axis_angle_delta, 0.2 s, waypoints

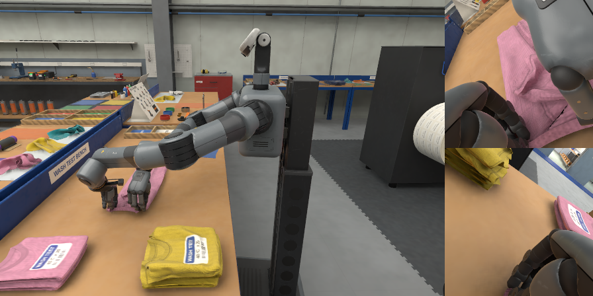R 486 237 24, 0 0 -100, 14 99 0, 0, tips 17 43 121, 24 57 125, 6 57 124, -13 52 121. L 609 247 21, 0 0 -100, -25 97 0, 0, tips 17 -46 120, 25 -58 124, 6 -56 123, -13 -53 121. Base. Camera 93 1118 606, 9 -93 -35, -99 -10 1

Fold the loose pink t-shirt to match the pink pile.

right position: 0.1 -0.4 1.7; thumb: 0.4 2.4 -1.2; index: -0.2 -1.9 -0.8; middle: 0.0 -0.9 -0.4; ring: 0.0 -0.1 0.0
left position: 0.2 -0.3 1.7; rotation: 0.48 -0.88 0.03 0.1; thumb: 0.3 -2.1 -1.1; index: -0.1 1.7 -0.7; middle: 0.0 0.7 -0.3; ring: 0.0 0.0 0.0
base: 0.0 0.0 0.0
